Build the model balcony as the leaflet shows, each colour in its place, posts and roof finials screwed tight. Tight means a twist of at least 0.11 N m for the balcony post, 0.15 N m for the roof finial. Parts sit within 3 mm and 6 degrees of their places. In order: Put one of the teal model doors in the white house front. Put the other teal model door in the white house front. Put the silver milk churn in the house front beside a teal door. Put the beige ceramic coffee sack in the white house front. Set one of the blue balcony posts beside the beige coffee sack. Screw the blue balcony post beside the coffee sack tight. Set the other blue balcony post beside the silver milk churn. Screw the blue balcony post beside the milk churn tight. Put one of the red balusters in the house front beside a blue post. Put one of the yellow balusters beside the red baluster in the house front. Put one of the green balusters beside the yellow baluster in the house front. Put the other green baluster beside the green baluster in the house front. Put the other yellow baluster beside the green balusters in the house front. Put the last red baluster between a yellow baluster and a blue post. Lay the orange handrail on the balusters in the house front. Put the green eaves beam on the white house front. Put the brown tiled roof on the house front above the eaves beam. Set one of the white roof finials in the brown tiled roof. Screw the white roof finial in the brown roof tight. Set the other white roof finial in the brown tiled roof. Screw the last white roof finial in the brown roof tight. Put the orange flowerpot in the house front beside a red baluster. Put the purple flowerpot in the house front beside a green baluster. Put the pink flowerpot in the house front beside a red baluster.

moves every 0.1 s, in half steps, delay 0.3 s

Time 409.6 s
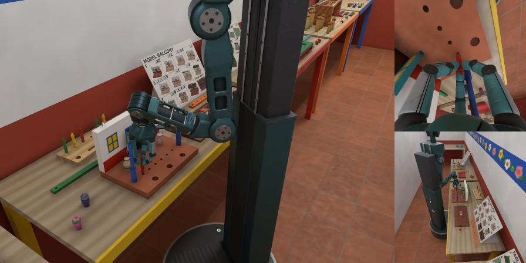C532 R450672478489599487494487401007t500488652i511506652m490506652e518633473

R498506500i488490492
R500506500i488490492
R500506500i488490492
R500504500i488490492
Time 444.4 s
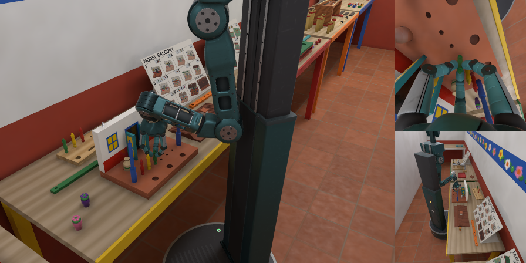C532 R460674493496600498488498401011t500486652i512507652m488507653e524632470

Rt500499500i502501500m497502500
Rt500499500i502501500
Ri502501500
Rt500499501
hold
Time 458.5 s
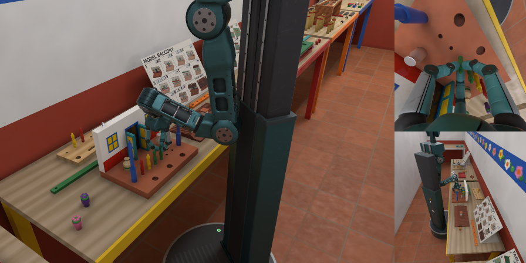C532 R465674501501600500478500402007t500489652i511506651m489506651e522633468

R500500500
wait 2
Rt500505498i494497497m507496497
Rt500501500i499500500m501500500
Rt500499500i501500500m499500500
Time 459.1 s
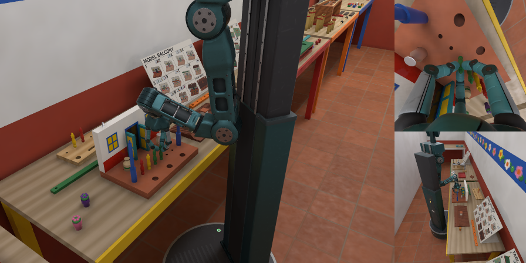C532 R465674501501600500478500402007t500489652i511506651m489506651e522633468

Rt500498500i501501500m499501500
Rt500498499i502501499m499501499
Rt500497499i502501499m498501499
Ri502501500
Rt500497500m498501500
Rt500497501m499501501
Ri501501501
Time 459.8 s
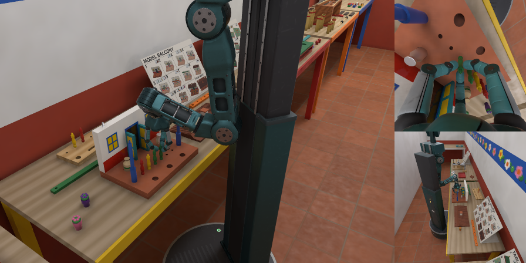C532 R465674501501600500478500402014t500486651i514508651m486508651e522633468

hold
hold
Rt500499500
hold
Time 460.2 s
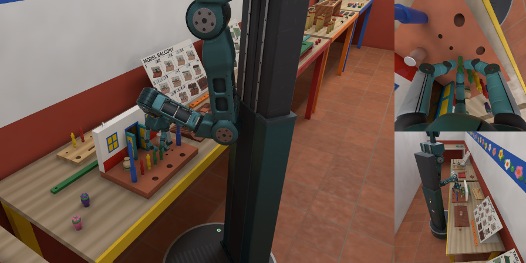C532 R465674501501600500478500402018t500483652i515509652m485509652e522633468

R500496500
R500486500
R500474500502498500500m499500500
R498464500502496500500
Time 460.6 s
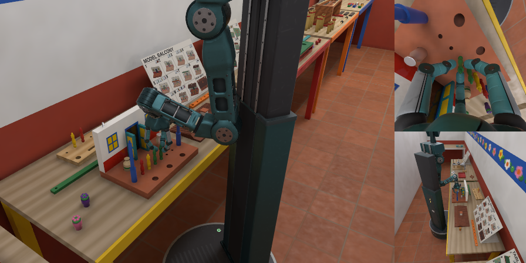C532 R465674501501600500478500402019t500482652i515509652m485509652e522633468

R492454501504490502500
R482446504508482503500
R473440509511478505500
R463438512511478505500
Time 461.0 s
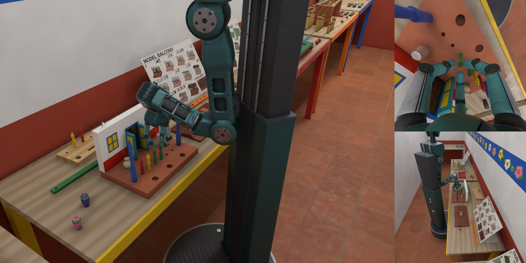C532 R464667501501600501480501402019t500482652i515509652m484509652e521633468

R453440513511480507500
R447442511511480507500
R443444512509480505500t500498500i502501500m498501500
R443444514508482503500
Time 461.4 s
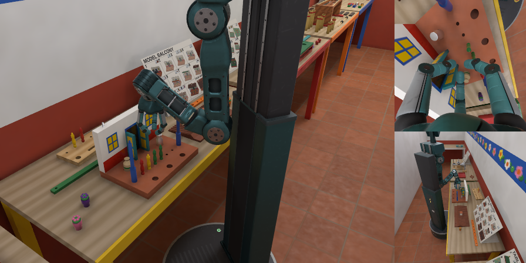C532 R457654503496600509496509400019t500482652i515509652m484509652e515634470

R441450514508482503500i502501500
R435458514506482501500
R429468517504482498500
R426480519502482496500
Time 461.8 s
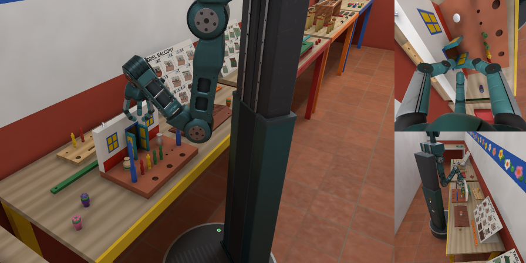C532 R445641506491598515510516402023t500480652i517510652m483510652e500634473

R424494520497484494500
R424506522495486494500
R426518521495486494500
R428526521495486494500
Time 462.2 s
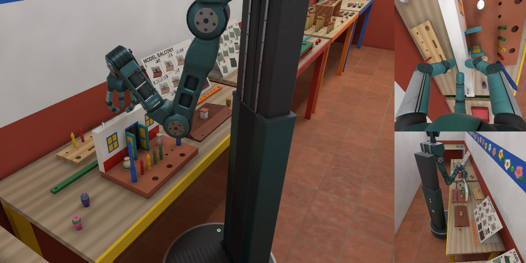C532 R431636509491598516522518404024t500480652i517510652m482510652e484631476

R430532521493488495500
R430536521494488497500
R430536523496488498500
R430538521496490500500
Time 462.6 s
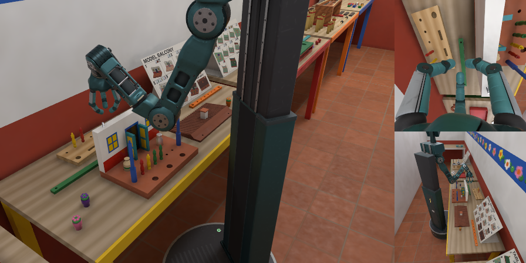C532 R413640514496599511534512407024t500480652i517510652m482510652e472627480

R432540519496490500500
R434540519498488502500
R434540519498486504500
R433544515498486502500
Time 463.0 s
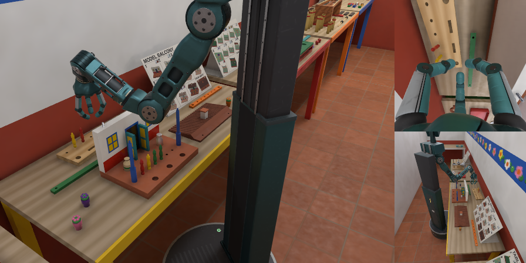C532 R398648519498600507542507410024t500480652i517510652m482510652e464622483

R437546512498486502500
R443548512496486502500
R457548508496488500500
R470548505496488498500
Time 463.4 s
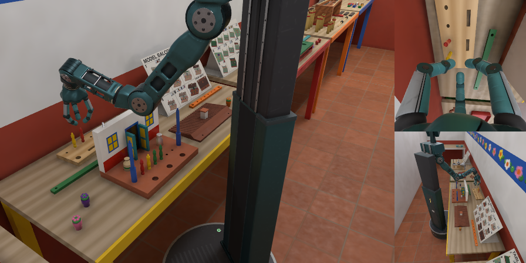C532 R383657523498600504551505414024t500480652i517510652m482510652e456617487

R482548504496490496500
R492546503
R498538500500498500500
R500528498
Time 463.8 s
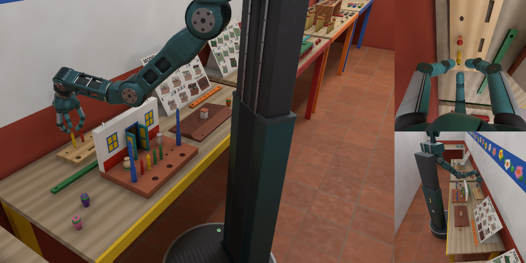C532 R375667525499600501559501420024t500480652i517510652m482510652e449610490

R500516498
hold
hold
hold
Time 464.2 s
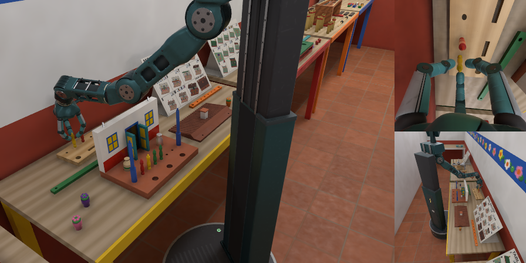C532 R374675525500600500561500421024t500480652i517510652m482510652e447608491

R498500502t500501500i498499500m501499500
Rt500504499i494497498m505497498
Rt500504500i496498500m504498500
R500500500t500504501i496498501
Rt500503501m502499501
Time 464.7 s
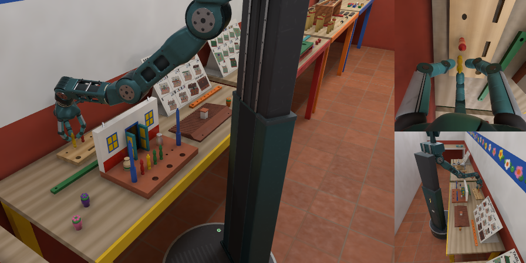C532 R374675525500600500561500421024t500480652i517510652m482510652e447608491

Rt500504500i496498500m503498500
Rt500505500i495497500m504498501
Rt500505500i495497499m504498500
Rt500502498i496498497m503498498
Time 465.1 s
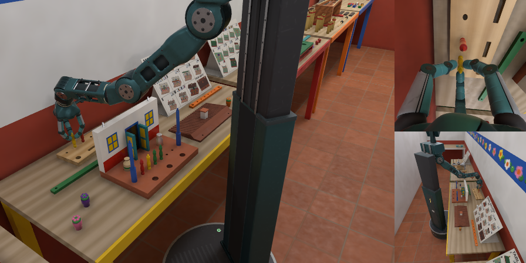C532 R374675525500600500561500420014t500485653i513507653m486508652e447607491

Rt500506496i491495494m508495494
Rt500510494i486492491m513492491
hold
hold
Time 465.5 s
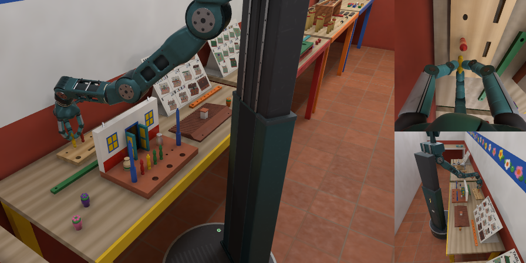C532 R374675525500600500561500420009t500487653i511506653m488507653e447607491

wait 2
R500492500
R500482500
R500472500
R502464500502502500500
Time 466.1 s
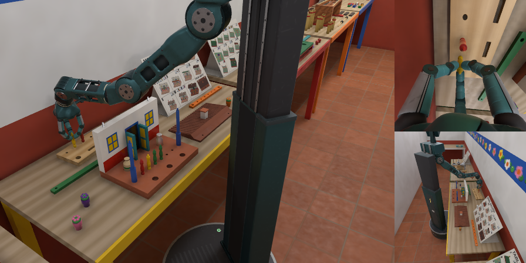C532 R374675525500600500561500420008t500488652i510506652m489507652e447607491

R508456497504504502500
R514450495508506503500
R526448495510510503500
R536446494510512501500
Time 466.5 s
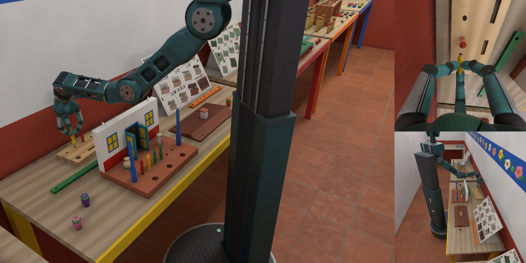C532 R374669525500600501560501420008t500488652i510506652m489507652e448608490

R548448493510512499500
R556452494510514499500
R562458496508516497500
R564460496508514497500
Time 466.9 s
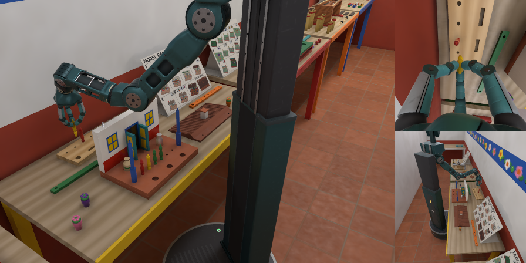C532 R379658524497600508554508417008t500488652i510506652m489507652e453614487

R564462494508512497500
R563462492508512495500
R561460492510512495500
R560458492510512497500
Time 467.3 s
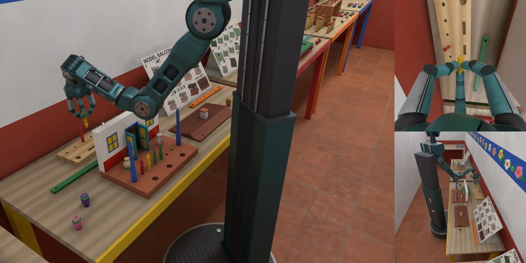C532 R390649523499599514546513412007t500488652i510506652m489507652e460619484

R560458492510512497500
R560458492512510497500
R560458492512510497500
R560458492512510497500
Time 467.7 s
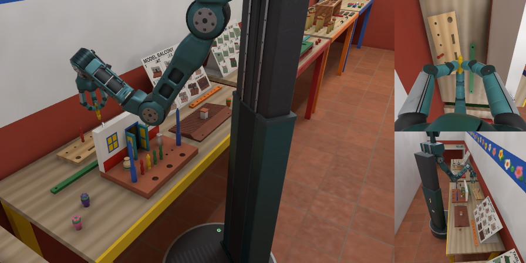C532 R404640522501598521539519410007t500488652i510506652m489507652e465623481

R561460490512510497500
R563464488510510499500
R569472487508512499500
R571480491508512499500
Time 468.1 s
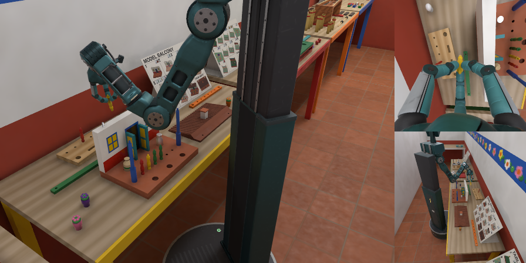C532 R419630520504595530531527409007t500488652i510506652m489507652e469625478

R574490493506514499500
R573502491502514502500
R567520491500516504500
R560538496496516504500
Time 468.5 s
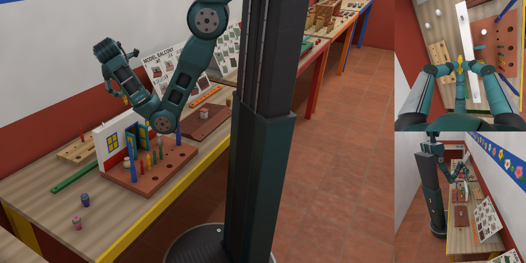C532 R432624518506594535524533409007t500488652i510506652m489507652e474628476

R552550497492514505500
R546554495490514505500
R542560494490514505500
R537562492488514505500
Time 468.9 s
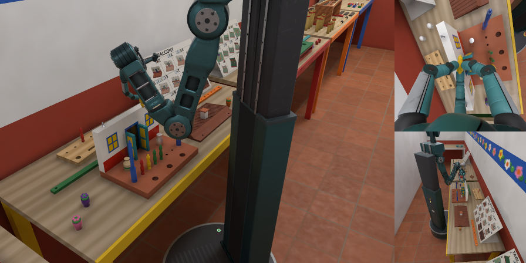C532 R447626516507593536513534407007t500488652i510506652m489507652e486632474

R535566490486516505500
R533568489484516506500
R533566487482516506500
R533562487482518506500
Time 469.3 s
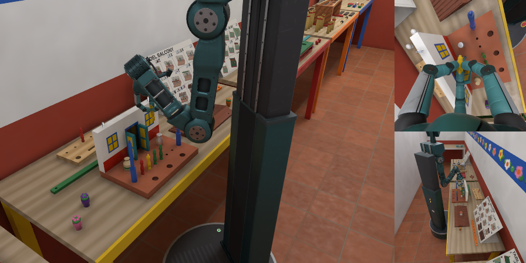C532 R458640514506596527500527404007t500488652i510506652m489507652e502634473

R529558487483518508500
R525556485483516508500
R517546490487514507500
R512538495490512505500
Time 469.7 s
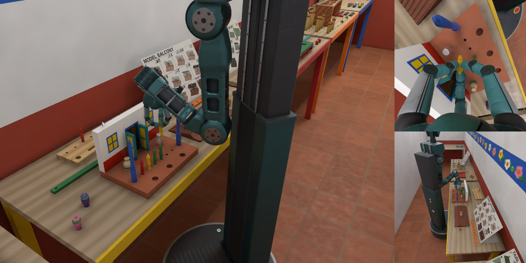C532 R465655511504599514487514402007t500488652i509505652m489507652e515634469

R506528497492506503500
R502520498496502502500
R500510500
hold
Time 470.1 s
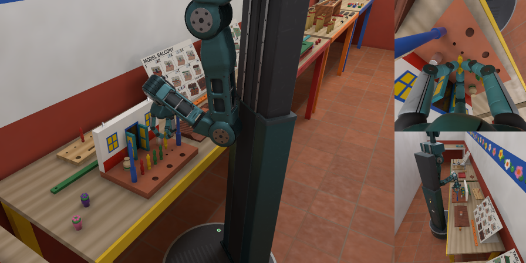C532 R469666509500600503475503403007t500488652i509505652m489507652e521633465

R500500500500500500500
R500500500
hold
R502504500i488494493m512492493
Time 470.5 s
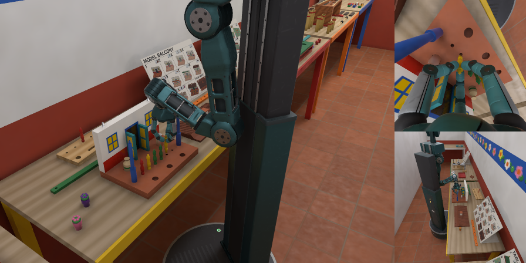C532 R469668508499600501474501403007t500488652i509505652m489507652e522632464

R504506500i488494493m512492493
R504508498i488494493m512492493
R504508498i488494493m512492493
Ri488494493m512491493
Ri488494493m512491493
Ri488494493m512491493
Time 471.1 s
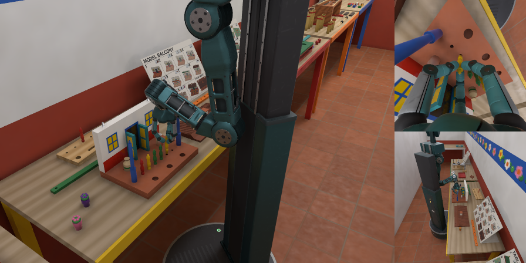C532 R470670508499600501474501403007t500488652i510506652m489507652e523632464

Ri488494493m512491492
Ri488494493m512491492
Ri488494493m512491492
Ri488494493m512491493
R498500500i488494493m512491493
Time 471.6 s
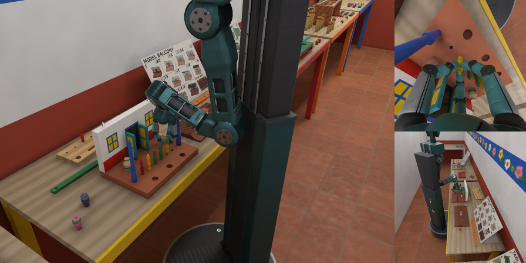C532 R470670508499600501474501403007t500488652i510506652m489507652e524632464

Ri488494493m512491493
Ri488494493m512491492
Ri488494493m512491492
Ri488494493m512491492
Ri488494493m512491493
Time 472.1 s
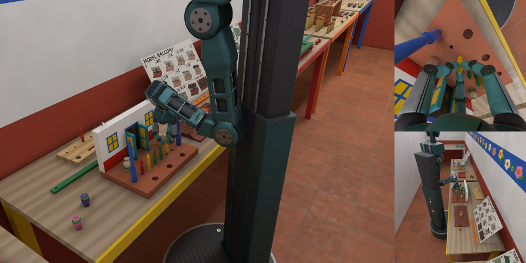C532 R470670508499600501474501403007t500488652i510506652m489507652e523632464

Ri488494493m512491493
R500502500i488494493m512491493
R500504500i488494493m512491492
R502506500i488494493m512491492
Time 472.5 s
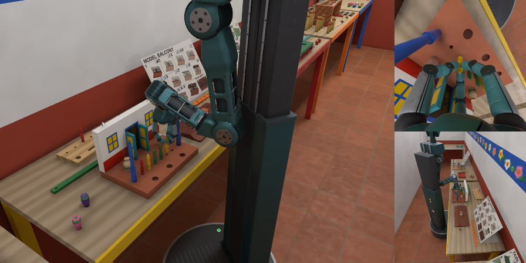C532 R470670508499600501474501403007t500488652i510506652m489507652e523632464

Ri488494493m512491492
R500504500i488494493m512491492
R498506500t499510495i488494493m512491493
R498506500t499510495i488494493m512491493
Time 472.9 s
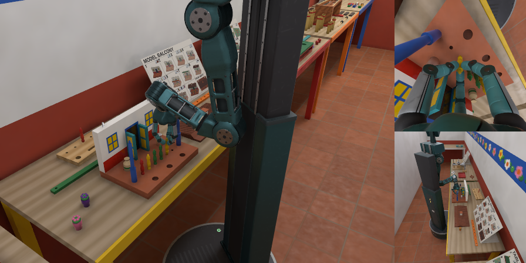C532 R470671508499600501474501403007t500488652i510506652m489507652e524632464

R500506500t499510495i488494493m512491493
R500506500t499510495i488494493m512491492
R500504500t499510495i488494493m512491492
R500504500t499510495i488494493m512491492
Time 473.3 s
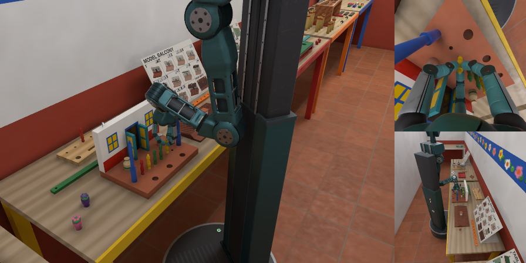C532 R470672508499600501474501403007t500488652i510506652m489507652e524632464

R500506500t499510495i488494493m512491492
Rt499510495i488494493m512491492
R500504500t499510495i488494493m512491492
R500504500t499510495i488494493m512491492
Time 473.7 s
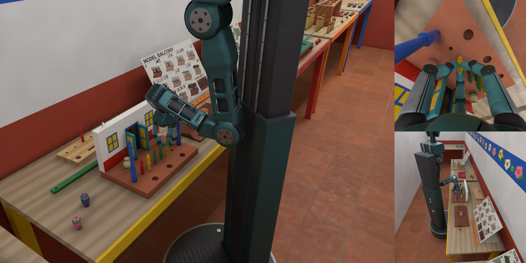C532 R470673508499600501474501403007t500488652i510506652m489507652e524632463

R502506498t499510495i488494493m512491493
R500500500t499510495i488494493m512491493
Rt499509495i488494493m511491492
Rt499509495i488494493m512491492
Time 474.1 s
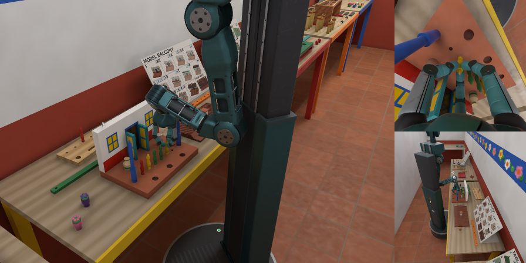C532 R470674508499600501474501403007t500488652i509505652m489507651e524632463

Rt499509495i488494493m512491492
Rt499510495i488494493m512491492
Rt499510495i488494493m512491492
Rt500505498i494497497m506495497
R500500500t500499500i499500500m501500500
Ri501500500m499500500
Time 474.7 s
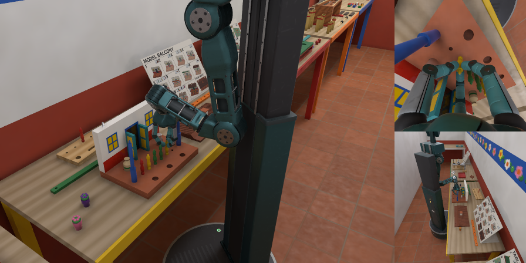C532 R470674508499600501474501403007t500488652i509505652m489507651e524632463

Rt500498500i501501500m499501500
Ri502501499m498501499
Rt500497500i502501500m498501500
Ri502501500m498501500
Ri503502500
Rt500499500i503502500
Rt500499500
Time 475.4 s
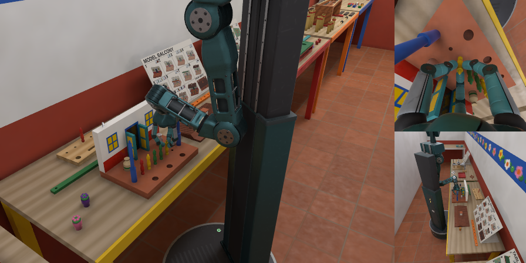C532 R470674508499600501474501403014t500484652i512507652m486508651e524632463

hold
Rm499500501
hold
R500496500
R500488498
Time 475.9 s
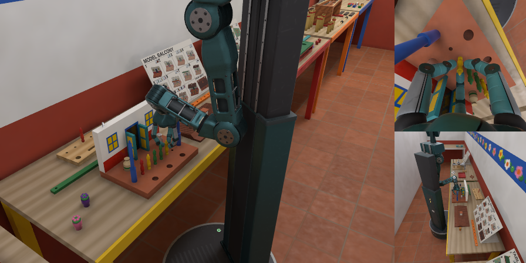C532 R470674508499600501474501403018t500482652i515509652m485509652e524632463

R498476498
R498464500502496500500
R492454503504490498500
R482444506506484497500
R471438511508482497500
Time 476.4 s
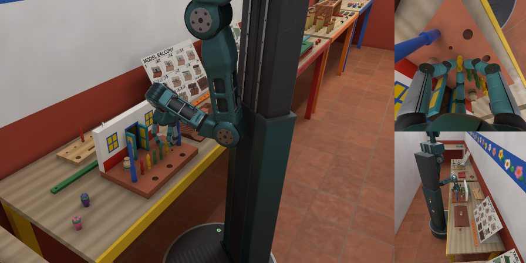C532 R470671508499600501474501403019t500482652i515509652m484509653e524632464

R459436516508480499500
R453436517508478499500
R449438517508478501500
R447442517508480501500t500497501i502501501m498501500
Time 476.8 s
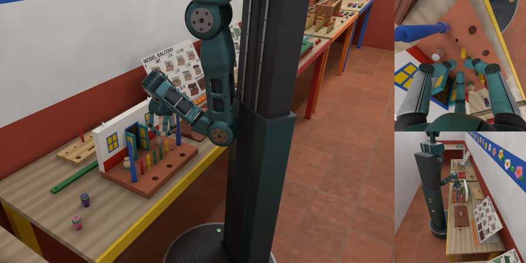C532 R466659509500600506485506401019t500482652i515509652m484509653e518633467

R443446516506480501500
R439452512506480499500t500498500i502501500
R435458512506480497500
R429466515506478495500
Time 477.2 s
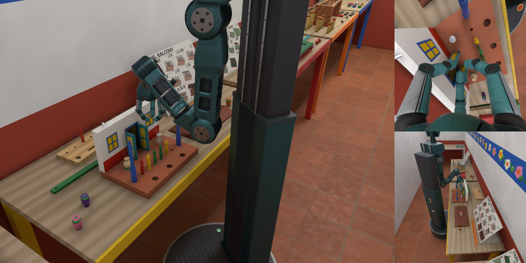C532 R456646513498599512501512401020t500482652i516509652m484509653e503634473

R428478519505478493500
R426492521503480494500
R426508523503480494500
R428520523501482492500
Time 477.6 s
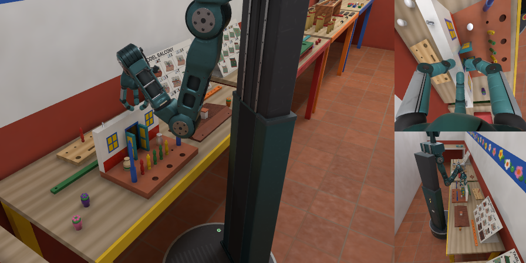C532 R441636517498599516517516403024t500480652i517510652m482510653e487632478

R428528521501482492500
R430534521501484494500
R434540521500484496500
R436542520500484498500
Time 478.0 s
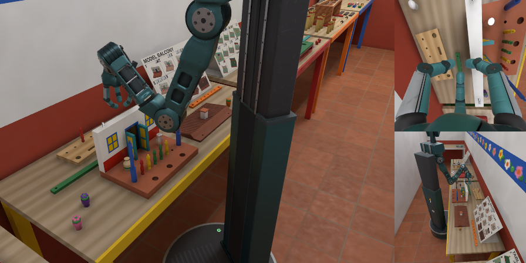C532 R425637521502598517532516407024t500480652i518510652m482510653e476628481

R436542520502484498500
R432540521502484498500
R428538521502484500500
R428538519504482500500
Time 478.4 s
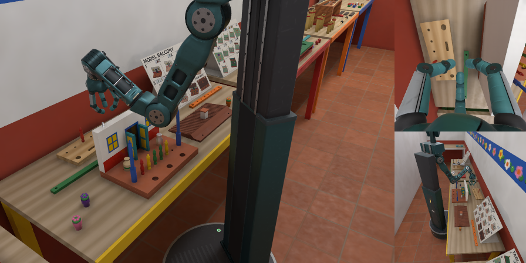C532 R412644526505598518543514411024t500480652i518510652m482510653e469625483

R432540519504482500500
R435542516502480500500
R439544516502480498500
R451546511502482496500
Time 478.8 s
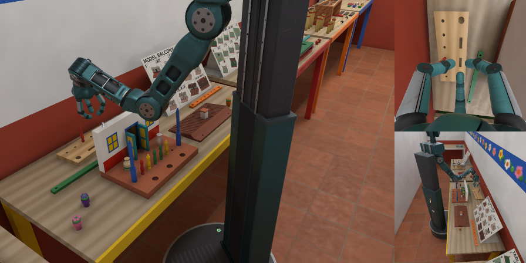C532 R397652530506598520554514417024t500480652i518510652m482510653e461620486

R464550506501484494500
R480550502499486494500
R492546501
R498540500500498500500
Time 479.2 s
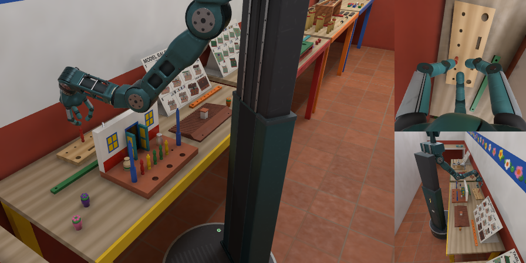C532 R383661534506597522566513426024t500480652i518510652m482510653e453614488

R500530500500498500500
R502516500
R502506500
hold
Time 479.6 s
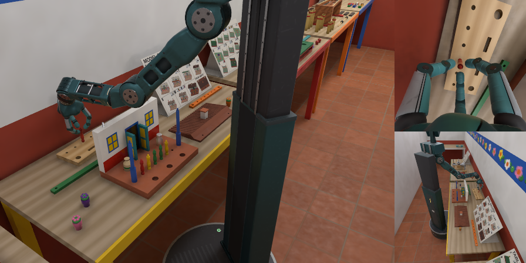C532 R379673534508597523572510431024t500480652i518510652m482510653e450610490

hold
R500502500m501499500
Rt500503499i496498498m505497498
R500502502t500502500i498499500m502499500
Rt500504500i497498500m504498500
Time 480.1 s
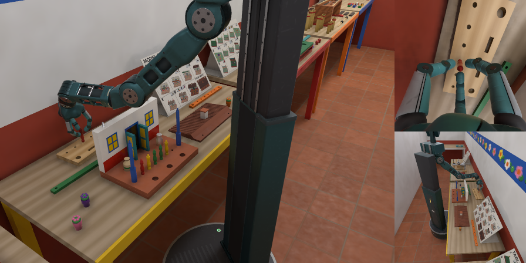C532 R379675534508597523573510432024t500480652i518510652m482510653e450610490

Rt500503501i498499501m503498501
Rt500504500i497498500m504498500
Rt500504500i496498500m505497500
Rt500505500i496498500m505497500
